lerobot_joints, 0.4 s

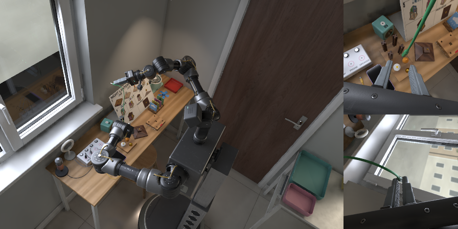R joints 107 41 -75 109 -51 -15 9, 639 -112 593, 71 59 -38, 5 49 87, 8. L joints 80 10 -87 99 -61 -30 117, 548 -67 234, 38 -45 -81, -77 -64 -1, 36. Torso joints 792. Base. Camera -43 867 1744, 19 -63 -76, -88 -46 15
{"right_j1.pos": 106.6, "right_j2.pos": 41.3, "right_j3.pos": -75.5, "right_j4.pos": 108.9, "right_j5.pos": -51.2, "right_j6.pos": -14.8, "right_j7.pos": 9.0, "right_grip.pos": 8, "left_j1.pos": 79.5, "left_j2.pos": 10.4, "left_j3.pos": -86.6, "left_j4.pos": 99.1, "left_j5.pos": -61.3, "left_j6.pos": -30.1, "left_j7.pos": 116.8, "left_grip.pos": 33, "t1.pos": 792.1, "forward.pos": 0.0, "left.pos": 0.0, "turn_left.pos": 0.0}

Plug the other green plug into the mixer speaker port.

{"right_j1.pos": 106.6, "right_j2.pos": 41.3, "right_j3.pos": -75.5, "right_j4.pos": 108.9, "right_j5.pos": -51.2, "right_j6.pos": -14.8, "right_j7.pos": 9.0, "right_grip.pos": 4, "left_j1.pos": 79.9, "left_j2.pos": 7.0, "left_j3.pos": -86.8, "left_j4.pos": 93.7, "left_j5.pos": -60.7, "left_j6.pos": -29.5, "left_j7.pos": 114.6, "left_grip.pos": 26, "t1.pos": 792.1, "forward.pos": 0.0, "left.pos": 0.0, "turn_left.pos": 0.0}
